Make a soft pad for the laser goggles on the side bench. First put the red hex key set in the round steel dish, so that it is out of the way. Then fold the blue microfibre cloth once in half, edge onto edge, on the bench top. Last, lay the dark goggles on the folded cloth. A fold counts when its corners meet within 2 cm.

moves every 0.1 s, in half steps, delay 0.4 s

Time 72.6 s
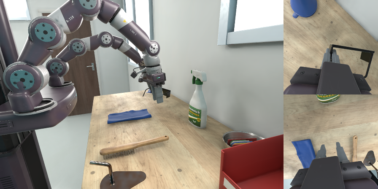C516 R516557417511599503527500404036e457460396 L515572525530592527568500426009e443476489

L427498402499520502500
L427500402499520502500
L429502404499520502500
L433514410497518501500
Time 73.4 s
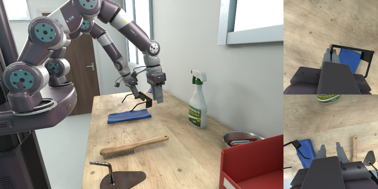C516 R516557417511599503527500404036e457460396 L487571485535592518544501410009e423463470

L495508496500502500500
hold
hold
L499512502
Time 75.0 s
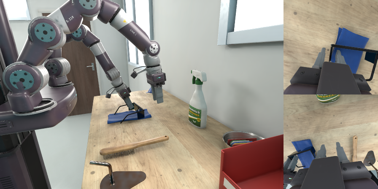C516 R516557417511599503527500404036e457460396 L480584475536592515538500408036e421473467

Re500506500 L463412490e460418497
Re500506500 L461408491500500500506e453418498
L462412493
L465420495
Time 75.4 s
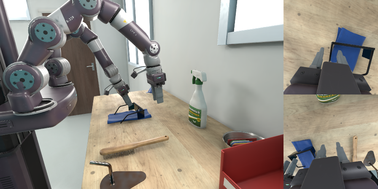C516 R516557417511599503527500404036e457460396 L476576474536592515538500408052e415463466

L474440496
L481458494
L489478496
L494492498499500502505
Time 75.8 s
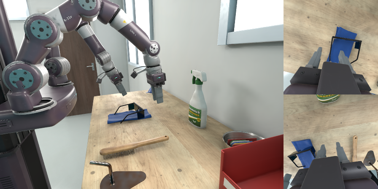C516 R516557417511599503527500404036e456461396 L469557472537592515538500408058e404448466

hold
hold
L497498501500500500497
hold
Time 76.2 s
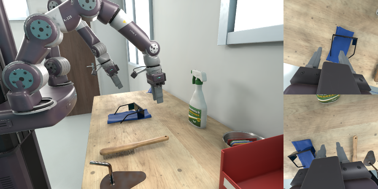C516 R516557417511599503527500404036e456461396 L466550471536592515538500408058e399444467

hold
hold
hold
hold
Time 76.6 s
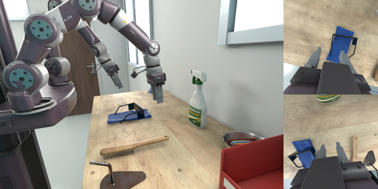C516 R516557417511599503527500404036e456461396 L466550472536592515538500407060e399444467

hold
hold
hold
hold
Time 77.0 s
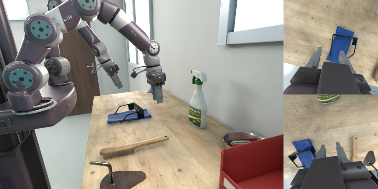C516 R516557417511599503527500404036e456461396 L466550472536592515538500408060e399444467

hold
hold
hold
hold
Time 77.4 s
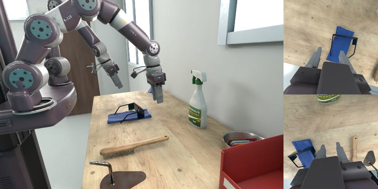C516 R516557417511599503527500404036e456461396 L466550472536592515538500408060e399444467

done
